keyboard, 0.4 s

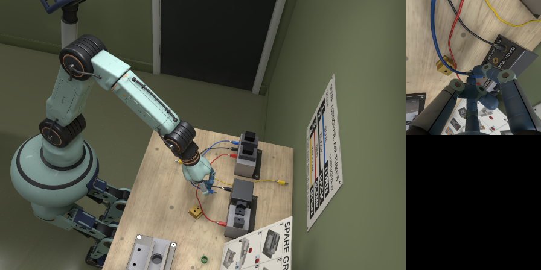R 114 1044 646, 41 90 -13, 86 -43 -27, 17, tips 0 28 100, 11 1 144, -11 2 144. Camera 1137, 7 76 64, 100 -10 0

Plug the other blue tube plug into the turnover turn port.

> d17 f3 s4 q4 x3
